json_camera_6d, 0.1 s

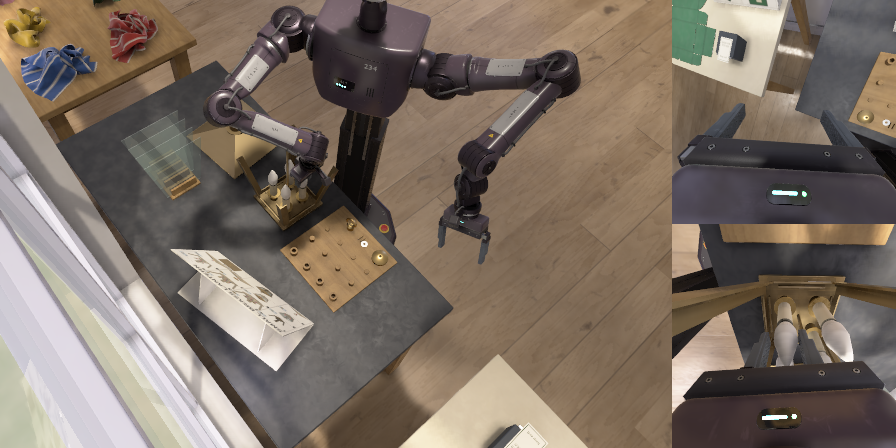R -112 -151 1875, -20 34 92, -69 61 -38, 40. L 340 72 1499, 1 83 56, -78 -34 52, 110. Base. Camera 1725, 7 -47 -88
{"right": {"position": [-0.112, -0.151, 1.875], "rotation": [0.692, 0.713, -0.114, -0.694, 0.613, -0.377], "gripper": 0.040}, "left": {"position": [0.340, 0.072, 1.499], "rotation": [-0.626, 0.440, -0.643, -0.780, -0.344, 0.524], "gripper": 0.110}, "base": [0.000, 0.000, 0.000]}

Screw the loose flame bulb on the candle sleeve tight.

{"right": {"position": [-0.112, -0.150, 1.875], "rotation": [0.927, 0.365, 0.087, -0.285, 0.834, -0.472], "gripper": 0.040}, "left": {"position": [0.341, 0.073, 1.499], "rotation": [-0.626, 0.441, -0.643, -0.780, -0.344, 0.524], "gripper": 0.110}, "base": [0.000, 0.000, 0.000]}
